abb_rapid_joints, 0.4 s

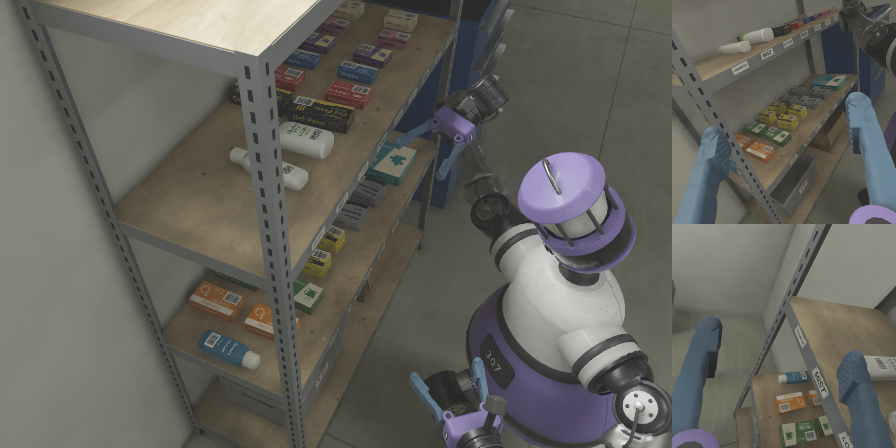R joints 49 101 31 132 -62 74 31, 263 -288 643, 89 35 -29, 40 -91 12, 100. L joints 50 33 -11 116 -60 73 -24, 388 111 510, -9 -99 -7, -100 9 -1, 100. Torso joints 83. Camera 737 514 1404, -23 -65 -72, -94 34 0
T_ROB_R: MoveAbsJ [49.4,101.1,31.3,132.0,-62.3,74.4,31.4], vmax, fine, tool0;
T_ROB_R: g_MoveTo 100.0;
T_ROB_L: MoveAbsJ [49.8,32.5,-11.2,116.3,-60.2,73.1,-24.3], vmax, fine, tool0;
T_ROB_L: g_MoveTo 100.0;
Set_torso [83.4];

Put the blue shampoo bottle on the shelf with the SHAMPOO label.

T_ROB_R: MoveAbsJ [48.0,103.4,32.1,130.1,-61.0,73.2,30.1], vmax, fine, tool0;
T_ROB_L: MoveAbsJ [51.7,32.5,-11.5,115.7,-60.0,73.1,-23.2], vmax, fine, tool0;
Set_torso [45.2];
